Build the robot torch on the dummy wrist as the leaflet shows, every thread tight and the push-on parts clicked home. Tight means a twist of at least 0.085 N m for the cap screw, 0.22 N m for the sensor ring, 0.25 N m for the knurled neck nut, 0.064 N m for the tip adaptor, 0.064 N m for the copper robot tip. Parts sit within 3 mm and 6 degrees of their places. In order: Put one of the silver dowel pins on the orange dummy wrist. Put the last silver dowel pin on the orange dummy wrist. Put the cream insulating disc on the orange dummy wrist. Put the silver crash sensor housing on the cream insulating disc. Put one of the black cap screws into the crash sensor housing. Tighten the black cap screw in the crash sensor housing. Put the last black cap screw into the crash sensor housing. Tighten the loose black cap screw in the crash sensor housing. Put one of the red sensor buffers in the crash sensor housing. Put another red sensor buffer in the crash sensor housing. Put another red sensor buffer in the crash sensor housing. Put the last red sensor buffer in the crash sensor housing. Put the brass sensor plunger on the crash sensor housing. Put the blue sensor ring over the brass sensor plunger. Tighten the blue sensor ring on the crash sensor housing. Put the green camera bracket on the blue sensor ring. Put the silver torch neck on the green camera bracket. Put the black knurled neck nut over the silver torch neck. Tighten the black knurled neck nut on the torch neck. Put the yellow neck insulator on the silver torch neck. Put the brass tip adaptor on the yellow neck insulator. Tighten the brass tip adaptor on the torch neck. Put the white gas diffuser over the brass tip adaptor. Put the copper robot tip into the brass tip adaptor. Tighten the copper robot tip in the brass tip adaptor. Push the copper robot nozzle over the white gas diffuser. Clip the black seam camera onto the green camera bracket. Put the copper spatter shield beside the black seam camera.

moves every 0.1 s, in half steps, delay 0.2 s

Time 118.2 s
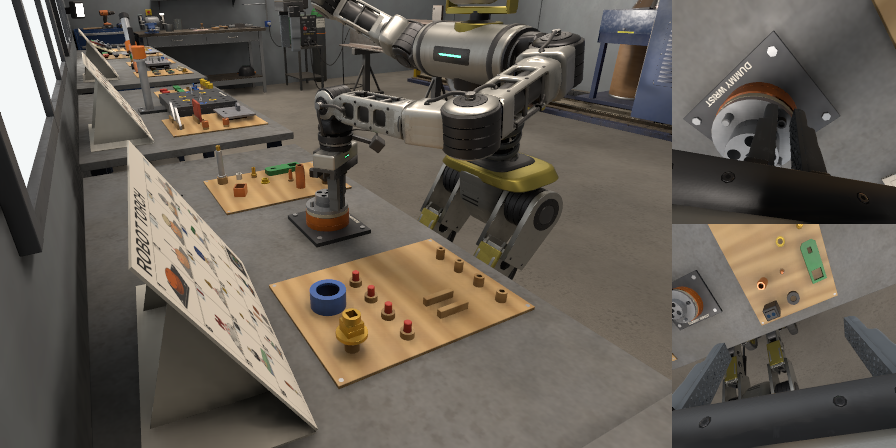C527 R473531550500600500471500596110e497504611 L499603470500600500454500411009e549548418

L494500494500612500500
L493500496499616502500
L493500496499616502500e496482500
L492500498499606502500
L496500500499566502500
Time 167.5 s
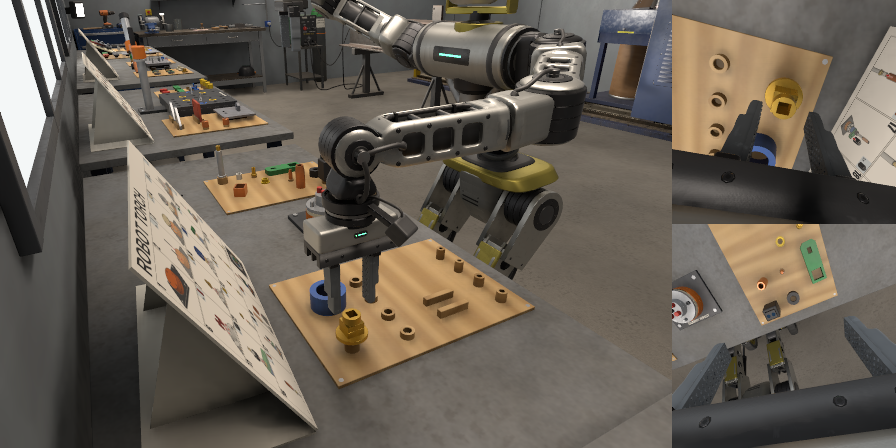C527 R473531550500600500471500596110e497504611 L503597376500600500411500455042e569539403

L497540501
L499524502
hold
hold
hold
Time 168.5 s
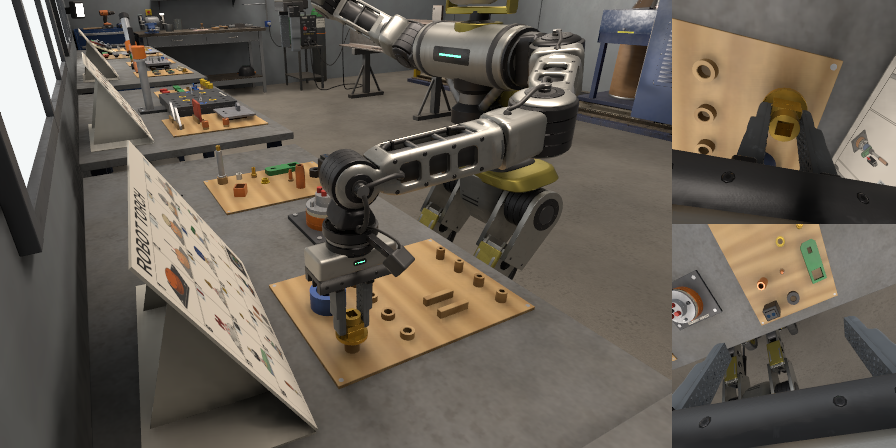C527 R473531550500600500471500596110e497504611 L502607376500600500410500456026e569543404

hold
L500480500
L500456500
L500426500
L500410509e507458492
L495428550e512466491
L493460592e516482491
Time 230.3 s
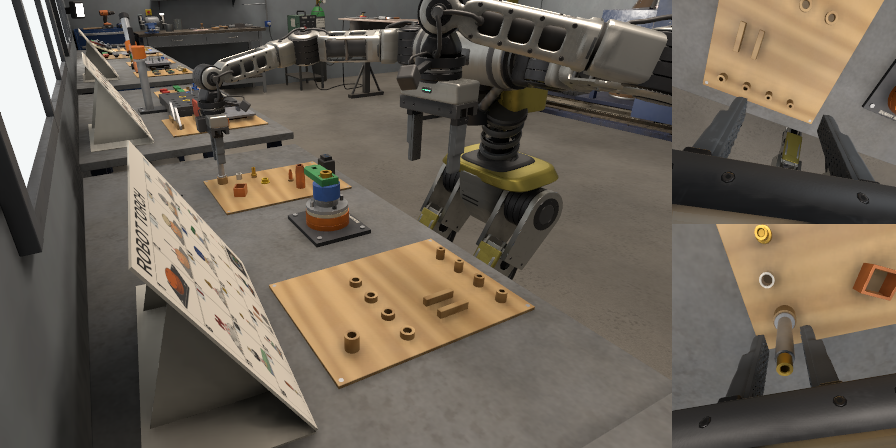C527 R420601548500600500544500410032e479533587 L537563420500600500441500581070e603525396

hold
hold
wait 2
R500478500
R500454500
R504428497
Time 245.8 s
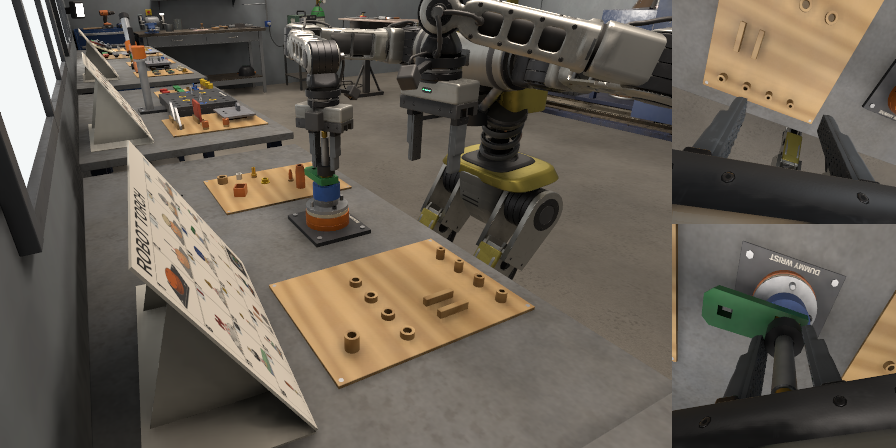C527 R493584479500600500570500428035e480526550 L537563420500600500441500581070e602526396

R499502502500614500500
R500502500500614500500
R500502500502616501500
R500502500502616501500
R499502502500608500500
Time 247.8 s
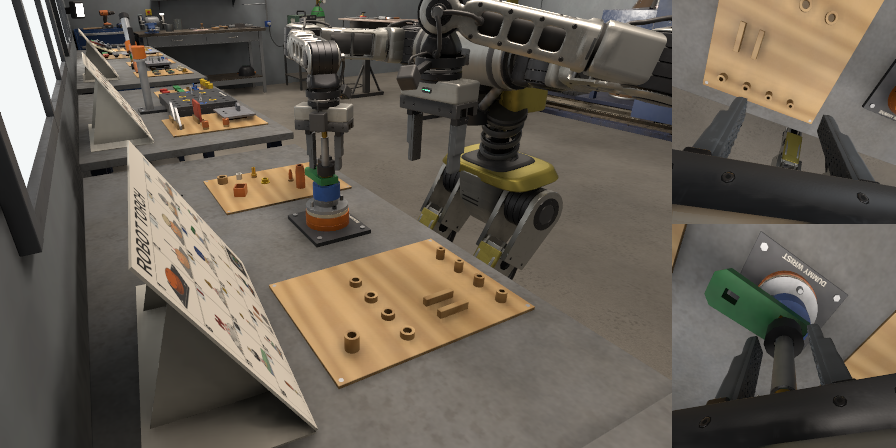C527 R493584479500600500600500491045e480527550 L537563420500600500441500581070e603525396

R500500500500384500500
R500500500500386500500
R500500500500386500500
R500500500500384500500
R500500500500384500500
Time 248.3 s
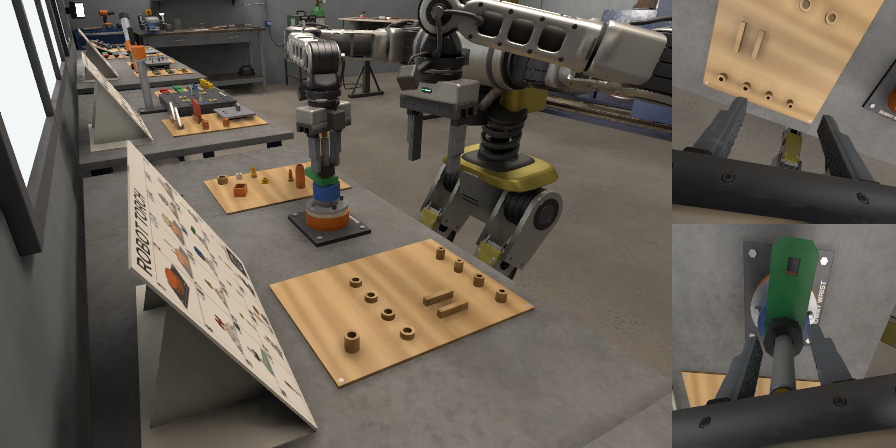C527 R493584479500600500554500584045e480528550 L537563420500600500441500581070e603525396

R500500500500386500500
R500500500500386500500
R500500500500384500500
R500500500502384501500
R500500500502386501500
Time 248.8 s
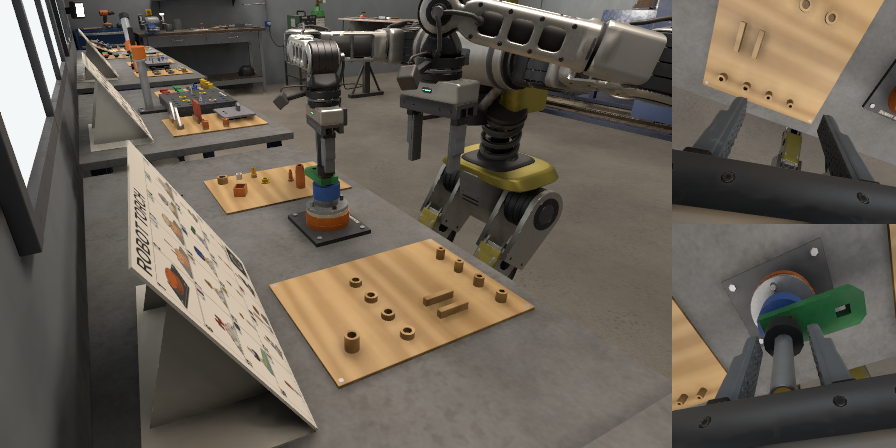C527 R493584479500600499450501586045e480530550 L537563420500600500441500581070e603525396

R500500500501394498500
R500500500501434498500
R500500500500484500460
R500500500499544502460e500494500
R500500500500592500465
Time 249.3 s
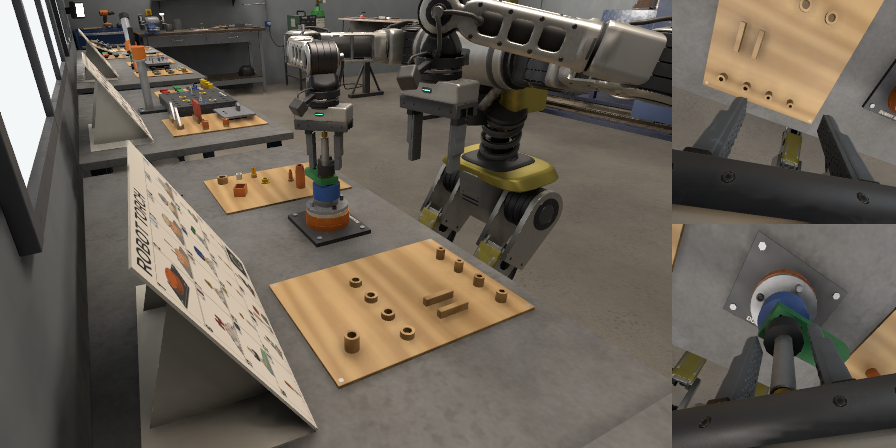C527 R493584479500600500406500533035e480530550 L537563420500600500441500581070e603525396

R500500500500612500500
R500500500500616500500
R500500500500616500500
R499500502500616500500e501488498
R499500502500614500500
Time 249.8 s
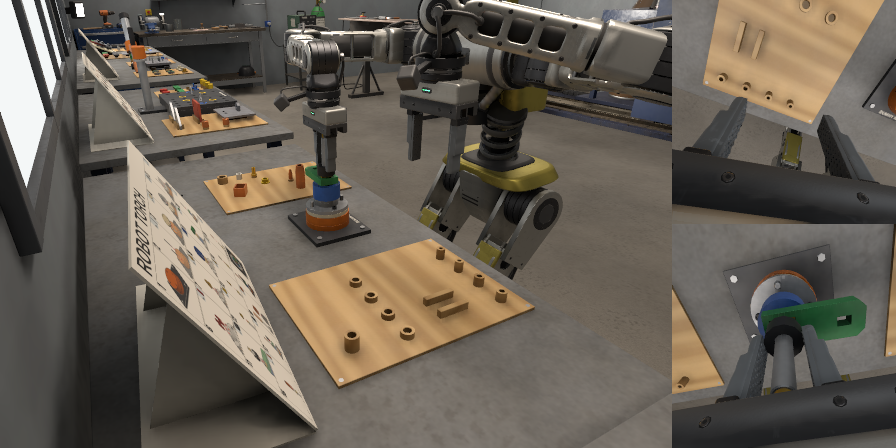C527 R493584479501600500476500597035e480530550 L537563420500600500441500581070e603525396

R499500502500614500500
R499500502502616501500
R499500502502616501500
R499500502502616501500
R499500502500616500500
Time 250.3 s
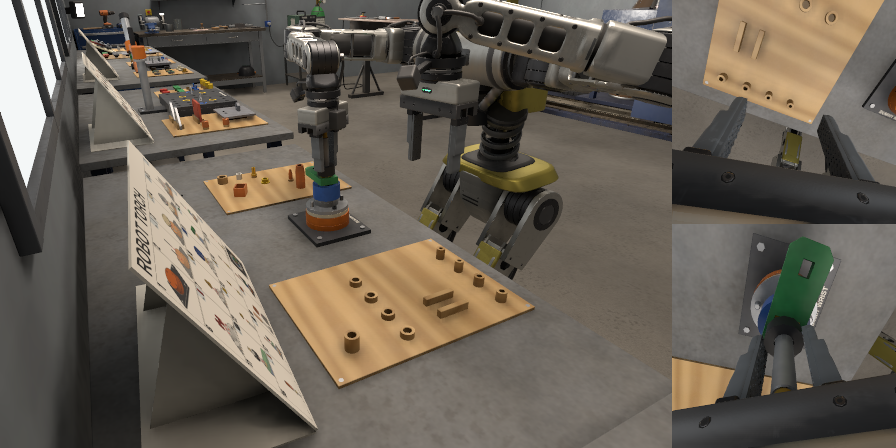C527 R493584479500600499575500567035e480528550 L537563420500600500441500581070e602525396

R499500502502614501500
R499500502502614501500
R499500502502616501500
R499500502500616500500
R499500502500616500500
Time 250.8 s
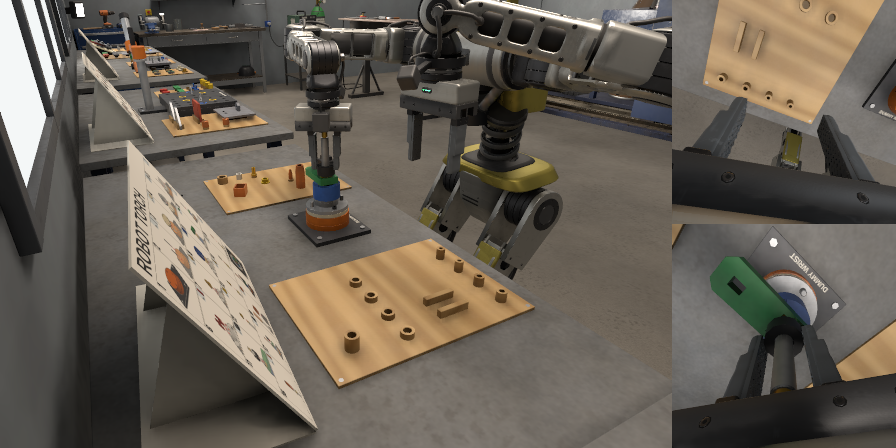C527 R493584479500600499594500465035e480527550 L537563420500600500441500581070e602525396

R499500502502616501500e502488496
R502500501502614501500
R502500501502614501500
R499500502500616500500
R499500502501616498500
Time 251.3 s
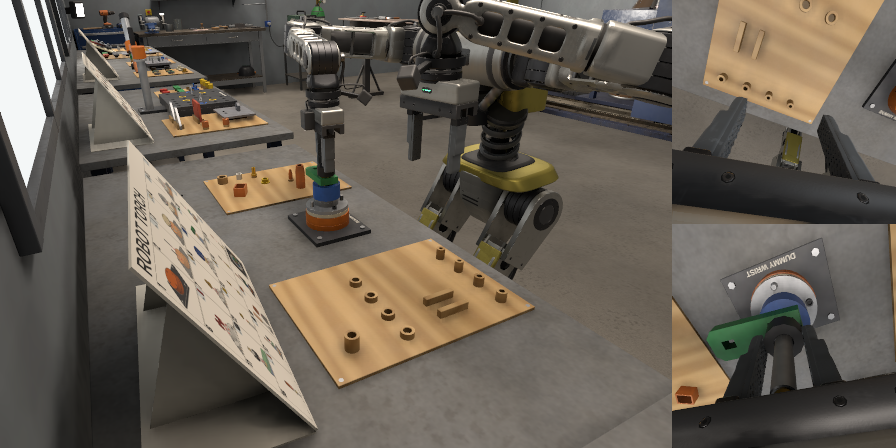C527 R493584479500600500512500401035e480525550 L537563420500600500441500581070e602525396

R500500500501616498500
R502500501502608501500
R502500501502566501500
R500500500500522500500
hold
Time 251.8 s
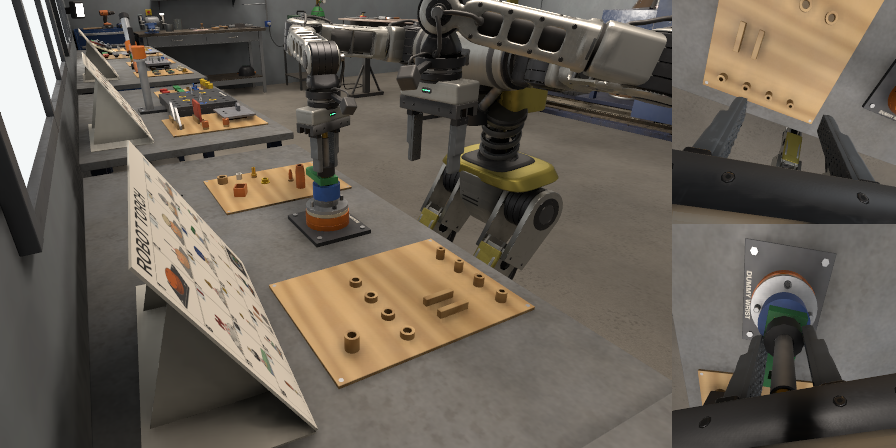C527 R493584479500600500427500432035e480524550 L537563420500600500441500581070e602525396

hold
R500500500500452500510
R500500500500404500500
R499500502502386501500
R500500500502386501500
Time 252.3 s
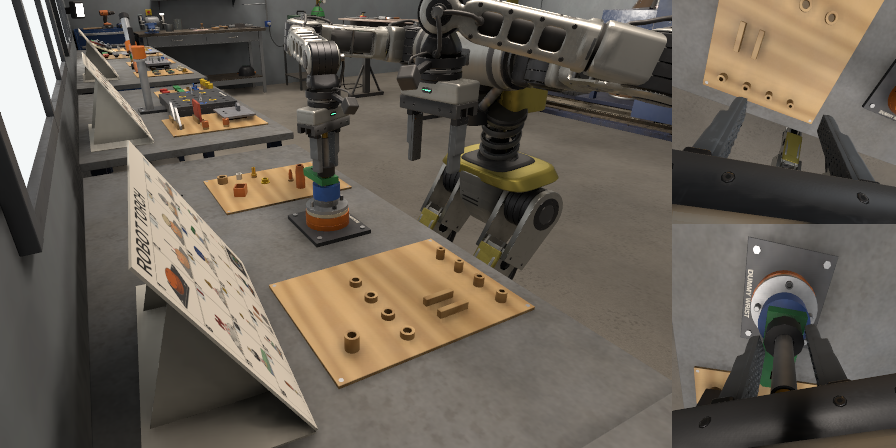C527 R493584479500600500454500411045e480525550 L537563420500600500441500581070e602525396

R501500498500386500500
R500500500500384500500
R499500502500384500500e500498500
R500500500500386500500
R500500500500386500500
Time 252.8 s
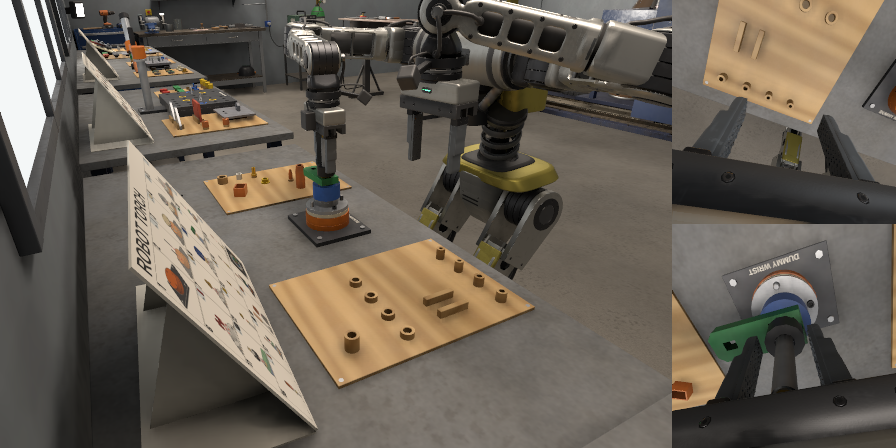C527 R493584479500600500557500418045e480526550 L537563420500600500441500581070e602525396

R500500500500384500500
R500500500500384500500
R500500500500384500500
R500500500500386500500
R500500500500386500500
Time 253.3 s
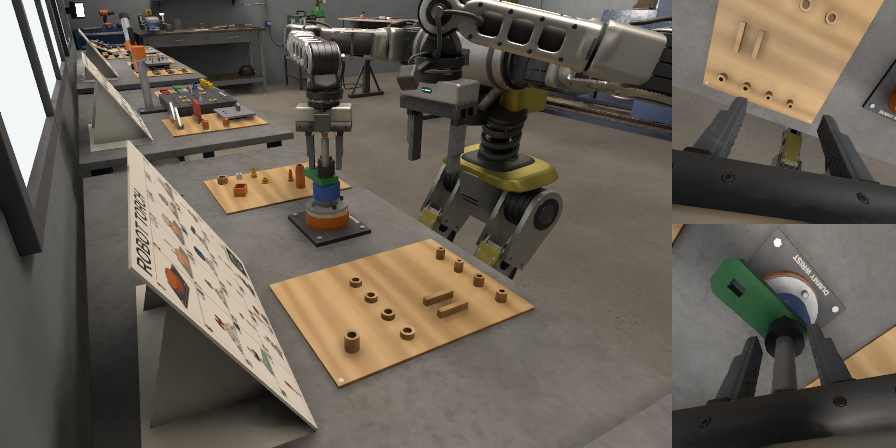C527 R493584479500600500599501513045e480527550 L537563420500600500441500581070e602525396

R500500500500384500500
R500500500500384500500
R500500500500386500500
R500500500502386501500
R500500500502384501500
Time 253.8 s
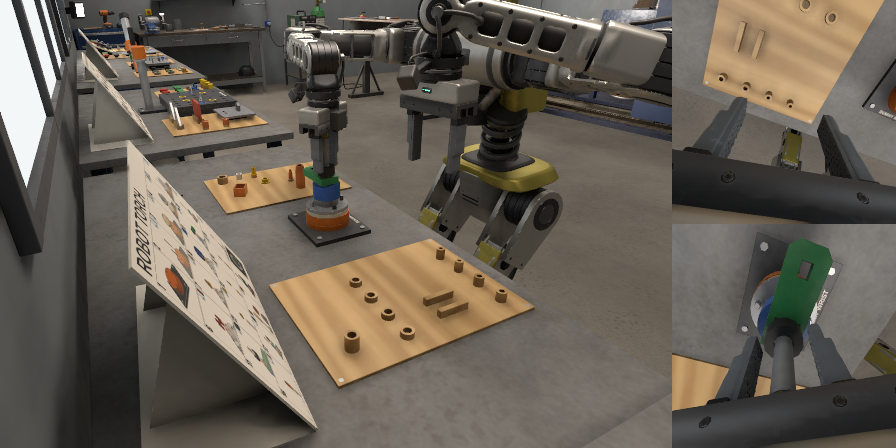C527 R493584479500600499534501594045e480529551 L537563420500600500441500581070e603525396

R500500500500384500500
R500500500501386498500
R500500500500386500500
R501500498500384500500
R500500500500392500500
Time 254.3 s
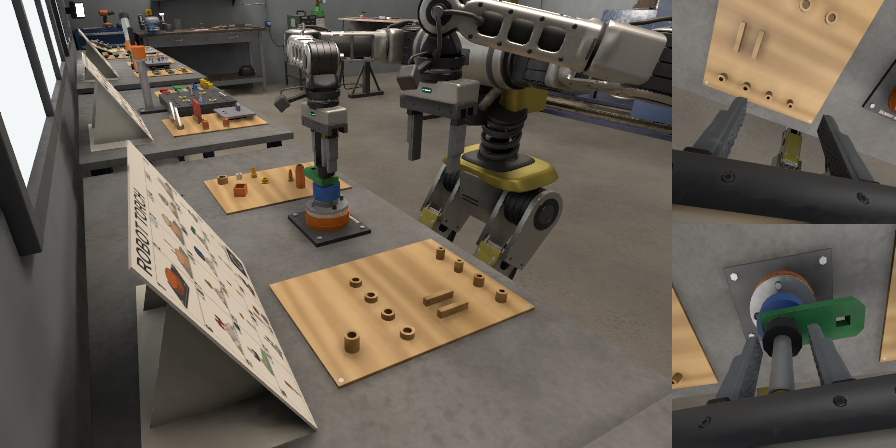C527 R493584479500600500433500574045e480530550 L537563420500600500441500581070e602525396

R500500500500434500500
R500500500500486500460
R500500500500544500460
R500500500500592500464e501488498
R500500500500612500500
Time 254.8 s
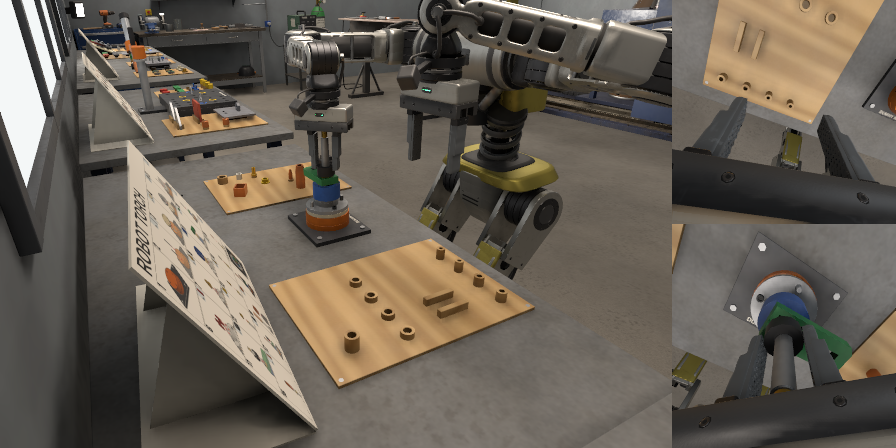C527 R493584479500600500410500545036e480530550 L537563420500600500441500581070e602525396

R500500500500616500500
R500500500500616500500
R500500500500616500500
R499500502500614500500
R499500502500614500500
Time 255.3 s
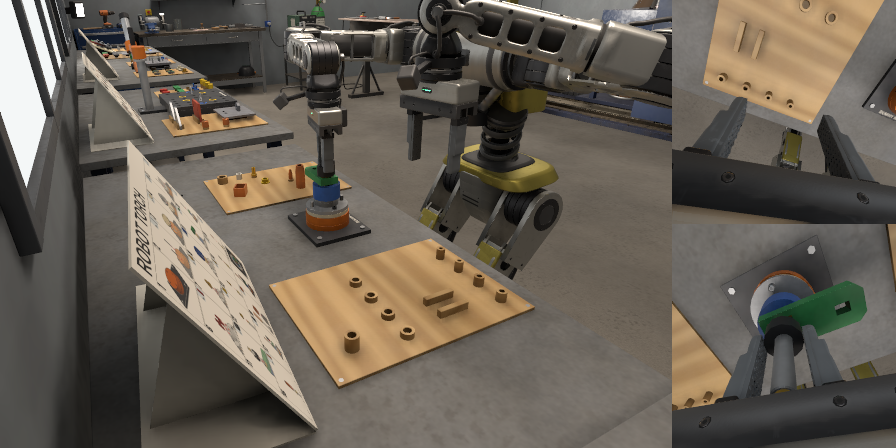C527 R493584479500600500497500600036e480529550 L537563420500600500441500581070e602526396

R499500502500616500500
R499500502500616500500
R499500502502616501500
R499502502502616501500
R499502502502616501500
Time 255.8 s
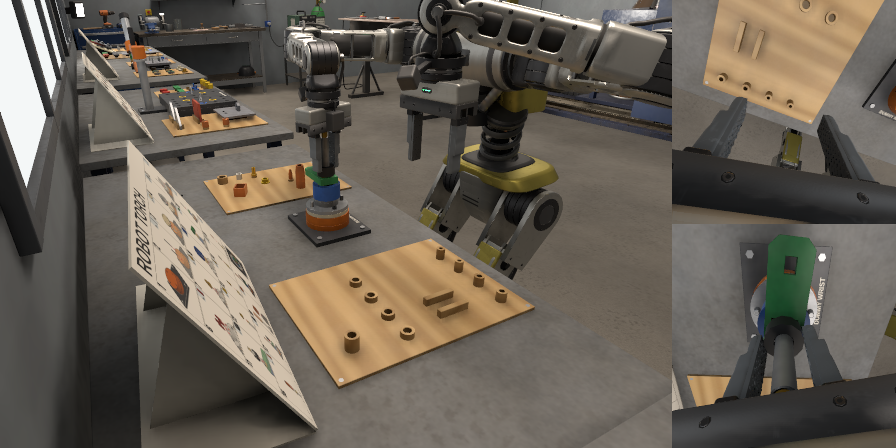C527 R493584479500600499587500549036e480528550 L537563420500600500441500581070e602526396

R499500502500614500500
R499500502500614500500
R499502502502616501500
R499500502502616501500e502486496
R499500502502616501500
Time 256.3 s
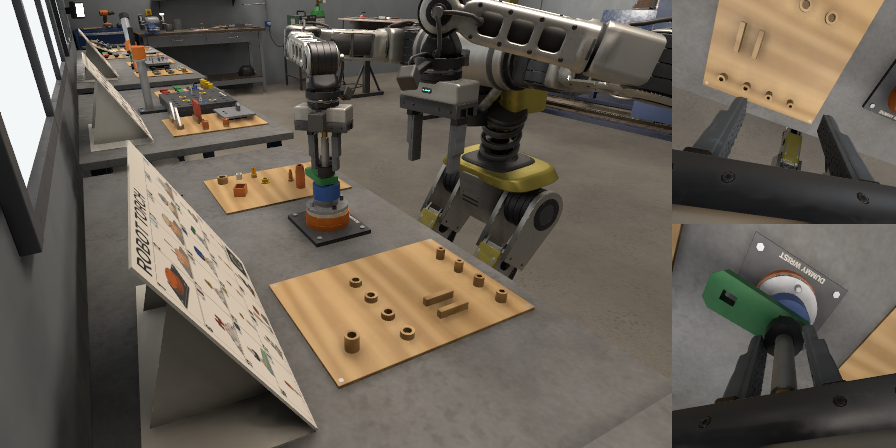C527 R493584479500600499584499445036e480527550 L537563420500600500441500581070e602526396

R499500502502616501500
R499500502502614501500
R499500502502614501500
R502500501502616501500
R502500501502616501500
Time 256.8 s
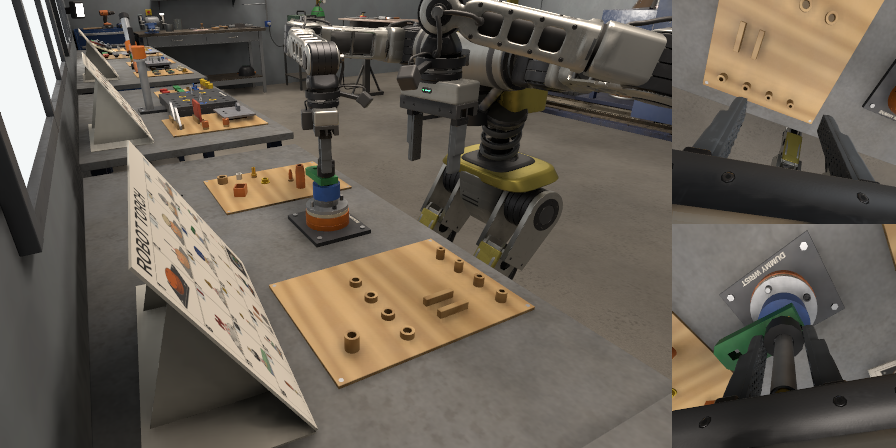C527 R493584479500600499490500400036e480525550 L537563420500600500441500581070e602526396

R502500501500606500500
R500500500501566498500
R500500500501516498510
R500500500500456500509
R500500500500408500500
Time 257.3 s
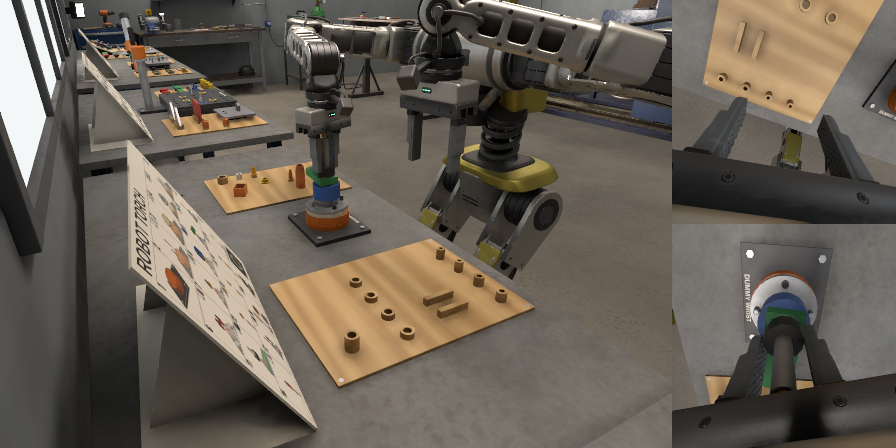C527 R493584479500600500427500431046e480524550 L537563420500600500441500581070e602526396

R500500500502388501500
R500500500500386500500
R500500500500386500500
R500500500500384500500
R500500500500384500500
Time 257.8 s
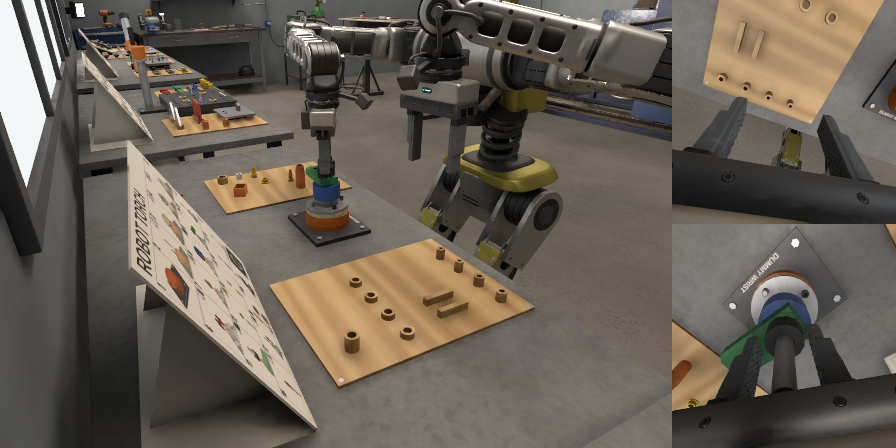C527 R493584479500600500517500401045e480526550 L537563420500600500441500581070e602526396

R500500500500386500500
R500500500500386500500e500498500
R500500500500384500500
R500500500500384500500
R500500500500386500500
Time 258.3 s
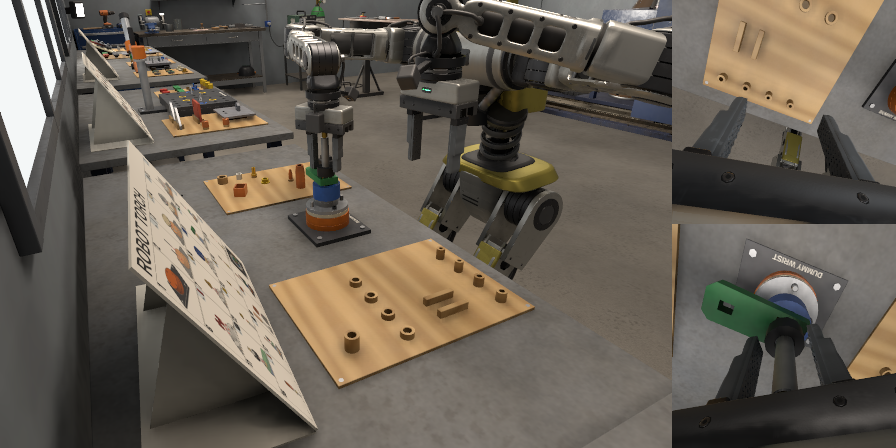C527 R493584479500600500595500470045e480527550 L537563420500600500441500581070e602525396

R500500500500386500500
R500500500500384500500
R500500500500384500500
R500500500500386500500
R500500500500386500500
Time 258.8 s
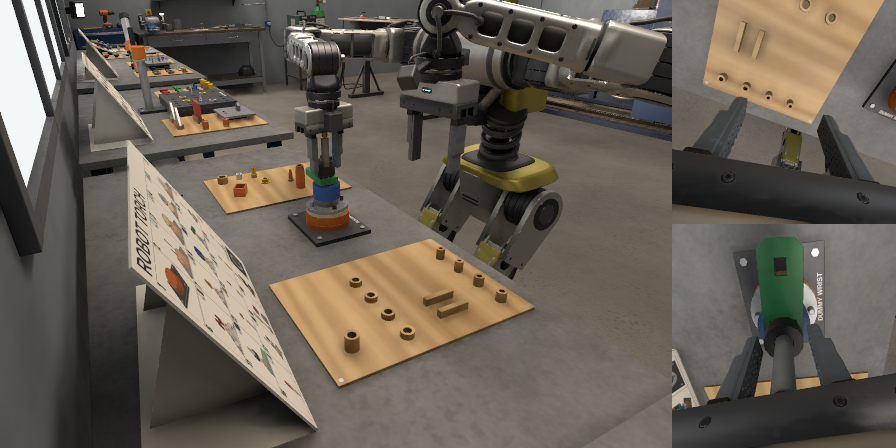C527 R493584479500600500571500571045e480528550 L537563420500600500441500581070e602525396

R500500500500384500500
R500500500500384500500
R500500500500386500500
R500500500502386501500
R500500500502384501500
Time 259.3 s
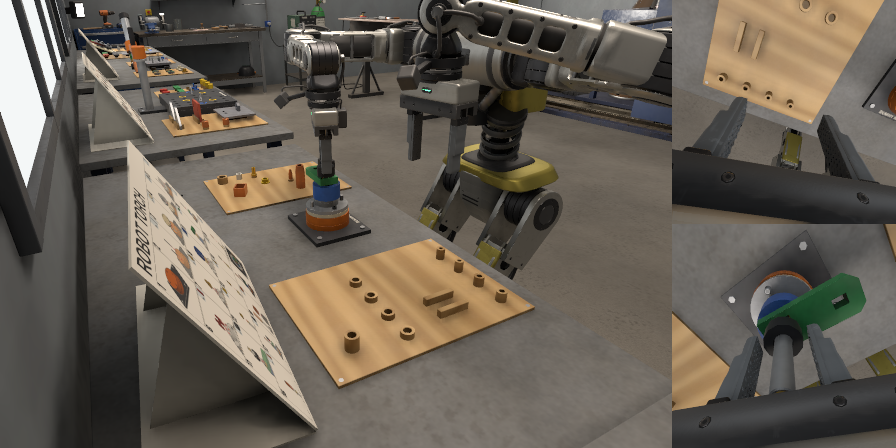C527 R493584479500600499470501595045e480530550 L537563420500600500441500581070e603525396

R500500500501384498500
R500502500501394498500
R500502500500434500500
R500500500500476500500
hold
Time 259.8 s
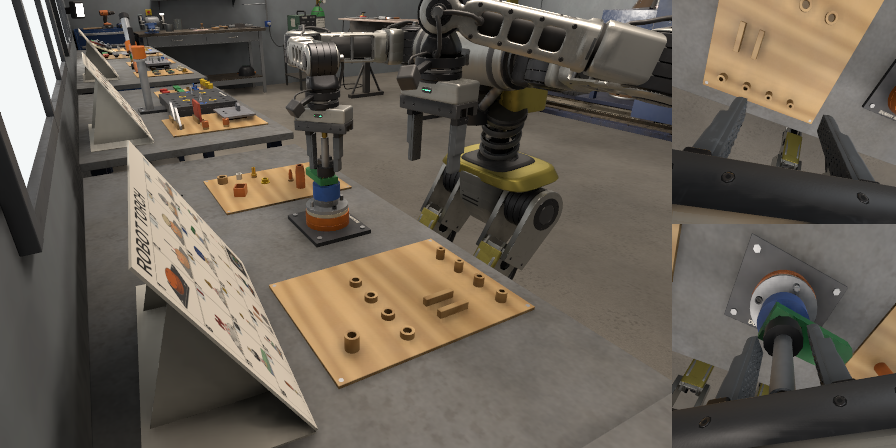C527 R493584479500600500405500532045e480531550 L537563420500600500441500581070e602525396

hold
R500500500499550502460
R500500500499598502460e501488498
R500500500500614500490
R498500499500614500490
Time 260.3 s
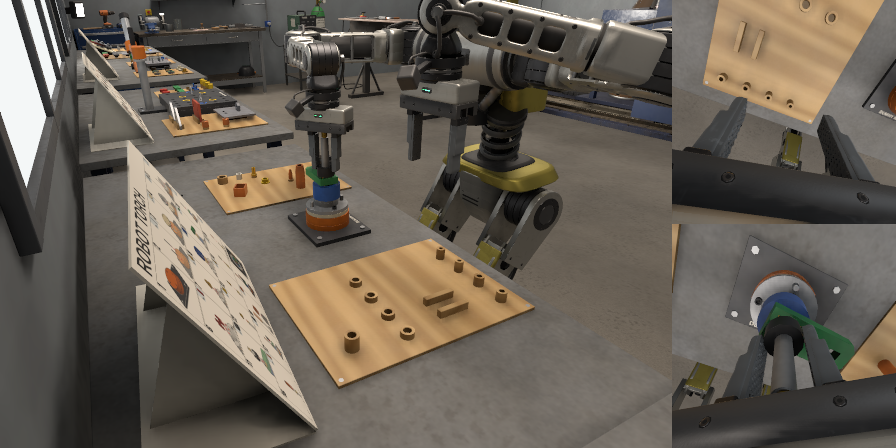C527 R493584479500600500422500562036e480529550 L537563420500600500441500581070e602526396

R498500499500616500490
R499500502500616500500
R499500502499616502500
R499500502499616502500
R497500501500614500500
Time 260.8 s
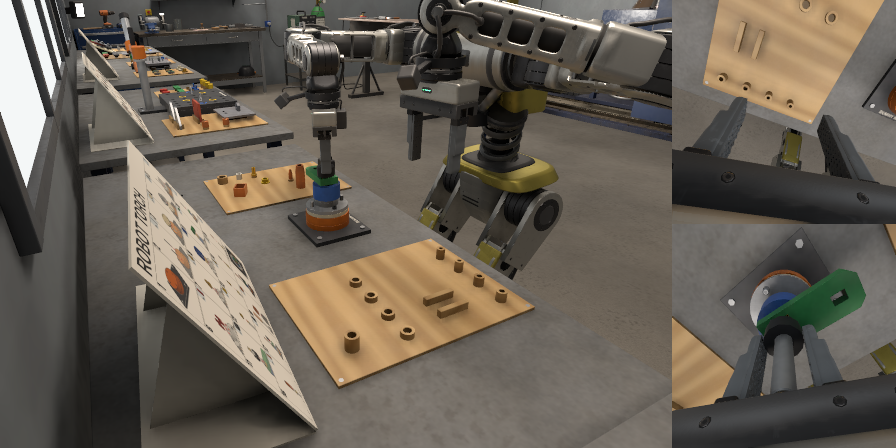C527 R493584479500600500519500598036e480529550 L537563420500600500441500581070e602526396

R497500501500614500500
R499500502502616501500
R499500502502616501500
R499500502502616501500
R499500502502616501500
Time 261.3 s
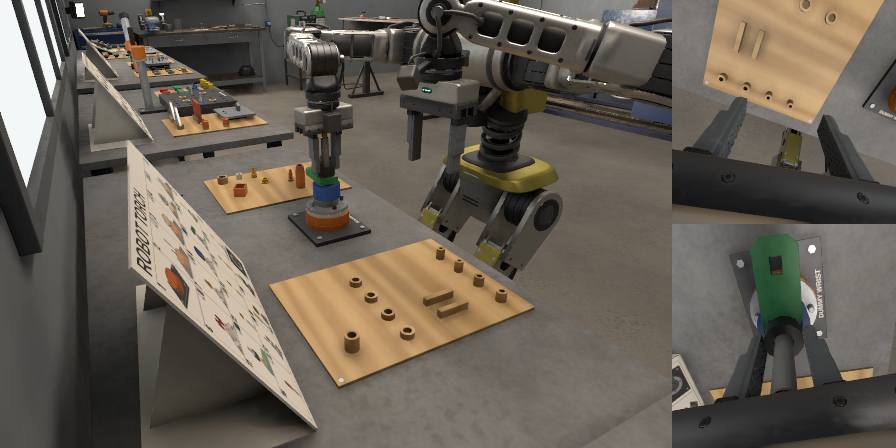C527 R493585479500600500596500529036e480528550 L537563420500600500441500581070e602526396

R499500502502614501500
R499500502502614501500
R501500503502616501500e501488498
R501500503502616501500
R501500503502614501500
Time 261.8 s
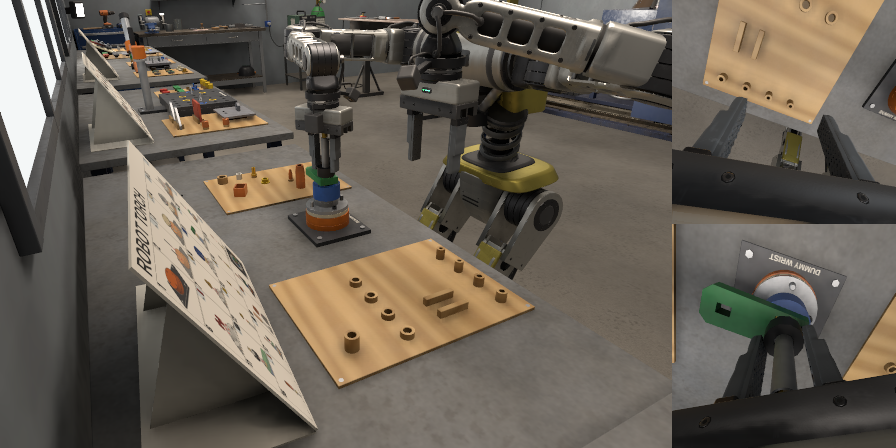C527 R493585479500600500570500428036e480527550 L537563420500600500441500581070e602526396

R501500503502614501500
R501500503502616501500
R501500503500616500500
R501500503501616498500
R500500500503608499500
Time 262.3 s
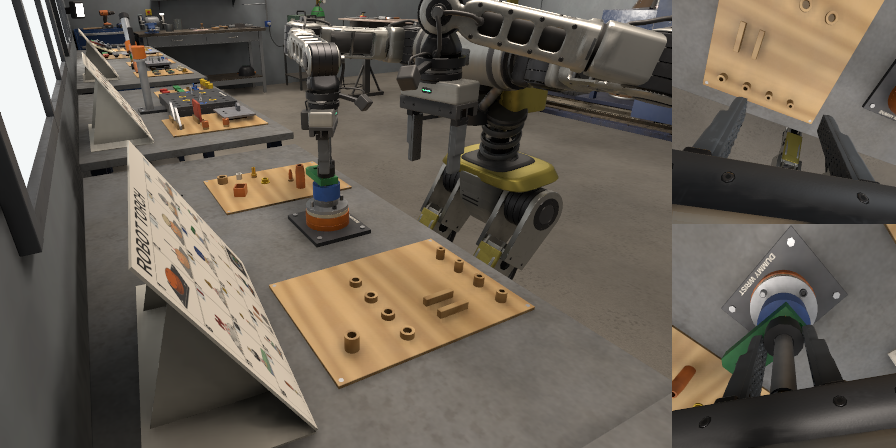C527 R493585479500600499469499405036e480525550 L537563420500600500441500581070e603525396

R502500501503566499500
R502500501500516500510
R502500501500456500509
R500500500502408501500
R498500499502388501500
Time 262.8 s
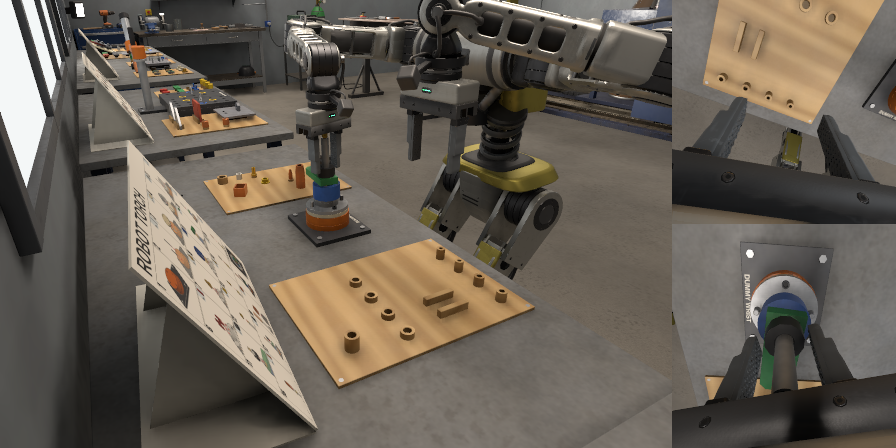C527 R493585479500600500437500423045e480525550 L537563420500600500441500581070e602525396

R500500500501384498500
R500500500501384498500
R500500500500386500500
R500500500500386500500e500500500
R500500500500384500500
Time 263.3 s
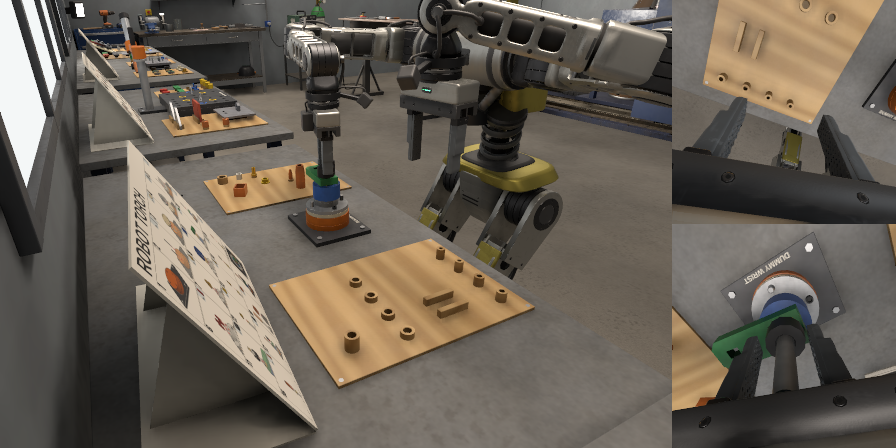C527 R493585479500600500538500408045e480527550 L537563420500600500441500581070e602525396

R498498499500384500500
R500500500500386500500
R500500500500386500500
R500500500500384500500
R500500500500384500500
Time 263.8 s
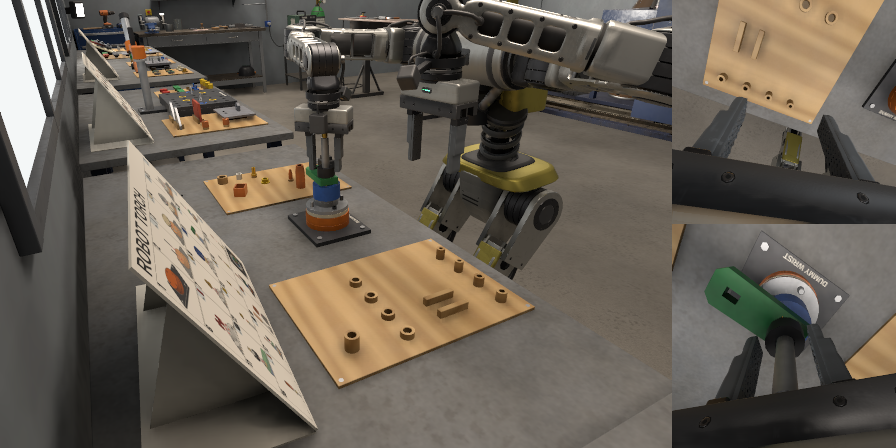C527 R493585479499600500600501491045e480528550 L537563420500600500441500581070e602525396

R500500500500386500500
R500500500501386498500
R500500500501384498500
R501500498500384500500
R500500500500386500500
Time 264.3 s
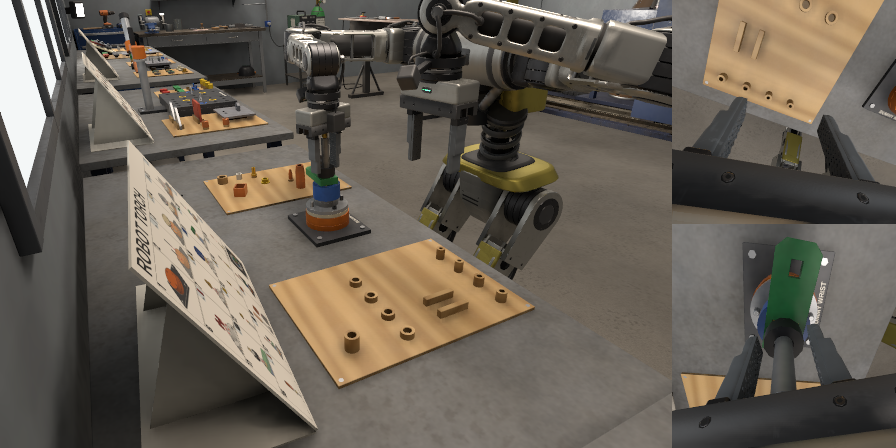C527 R493585479500600500554500584045e480529550 L537563420500600500441500581070e603525396

R500500500500386500500
R500500500500384500500
R500500500500384500500
R500500500500386500500
R500500500500386500500
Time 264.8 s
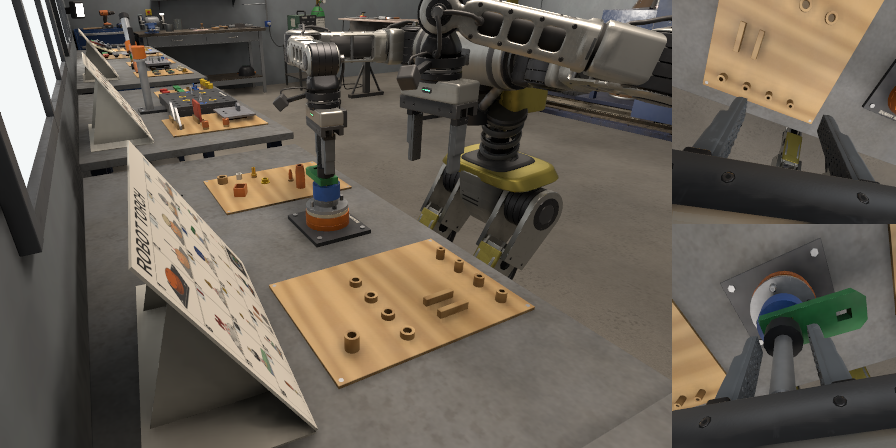C527 R493585479500600500450500587045e480530550 L537563420500600500441500581070e603525396

R500500500500392500500
R500500500500432500500
hold
hold
hold
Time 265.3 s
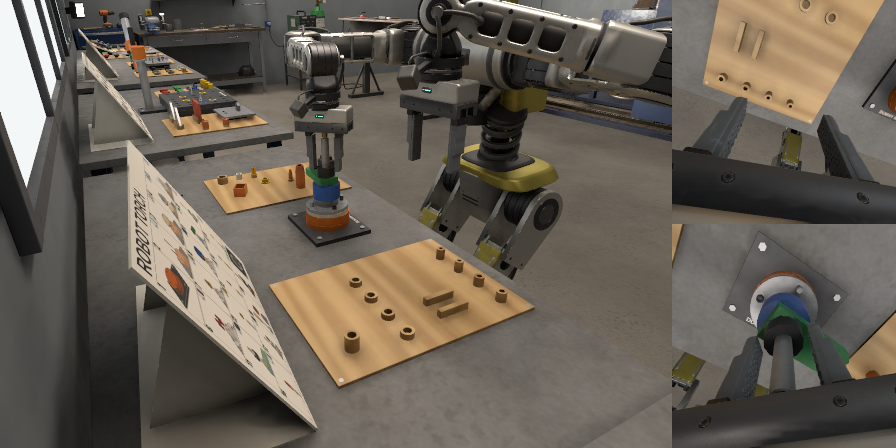C527 R493585479500600500405500531045e480531550 L537563420500600500441500581070e603525396

R500500500500544500460e501488498
R500500500500590500460
R500500500500606500490
R500500500500606500490
R500500500500608500490
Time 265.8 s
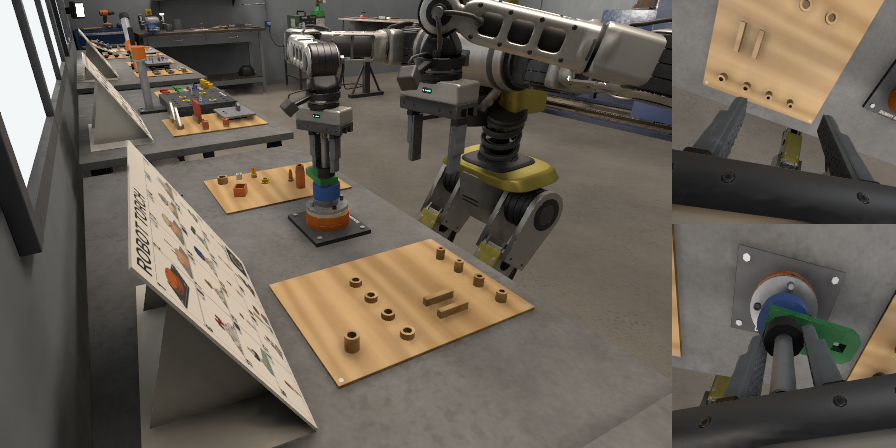C527 R493585479500600500434500575036e480529550 L537563420500600500441500581070e602526396

R500500500500608500500
R499500502500608500500
R499500502500608500500
R499500502500606500500
R499500502500606500500
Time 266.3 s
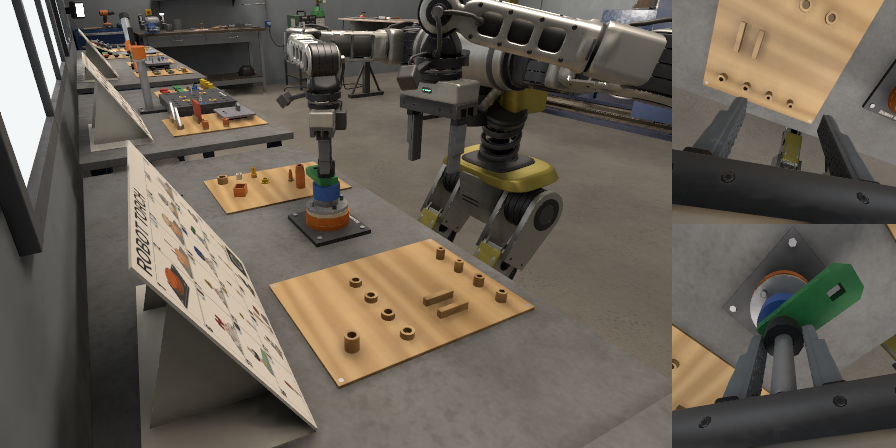C527 R493585479500600500529500596036e480529550 L537563420500600500441500581070e602526396

R499500502500608500500
R499500502500608500500
R499500502502608501500
R499500502502608501500
R499500502500606500500
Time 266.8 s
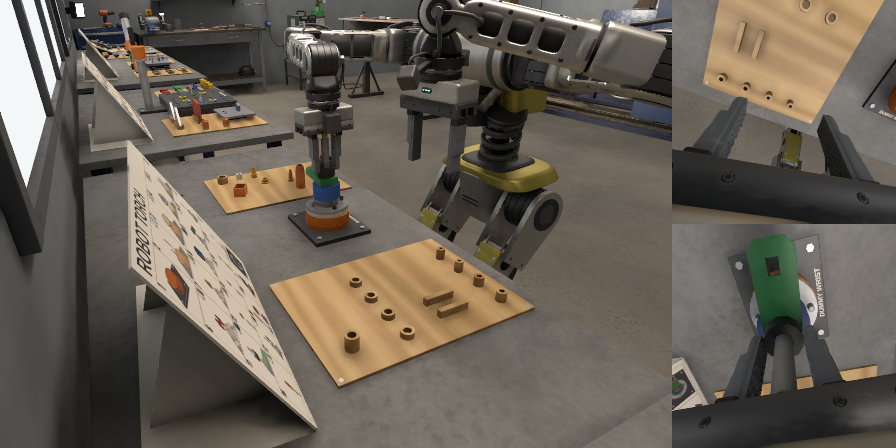C527 R493585479500600499597500526036e480528550 L537563420500600500441500581070e602526396

R499500502500606500500
R499500502502608501500
R499500502502608501500e501490498
R499500502502606501500
R501500503502602501500
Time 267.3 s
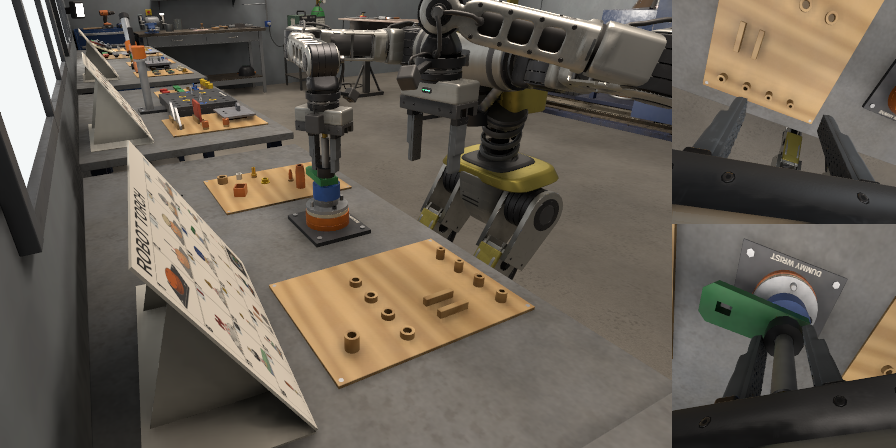C527 R493585479500600500573500432036e480527550 L537563420500600500441500581070e602526396

R501500503502584501500
R501500503502564501500
R499500502502554501500
R499500502502552501500
R499500502502552501500
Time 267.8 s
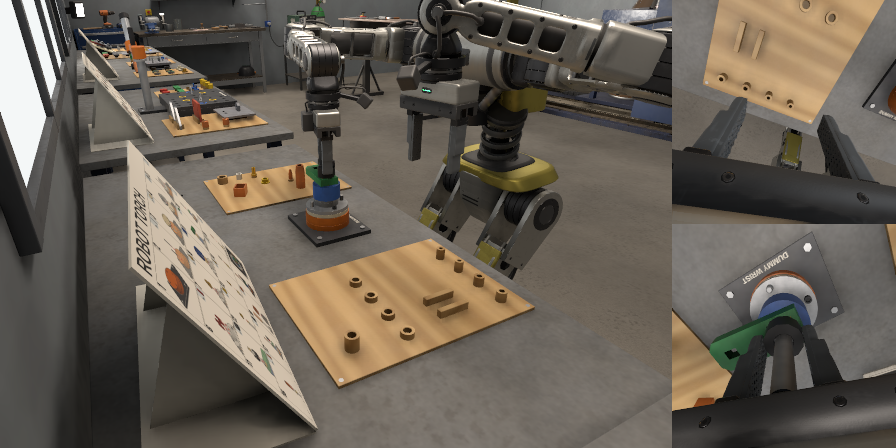C527 R493585479500600500508500400036e480526550 L537563420500600500441500581070e602525396

R501500503502552501500
R502500501500550500500
R502500501500550500500
R502500501503552499500e502490496
R502500501501554498500
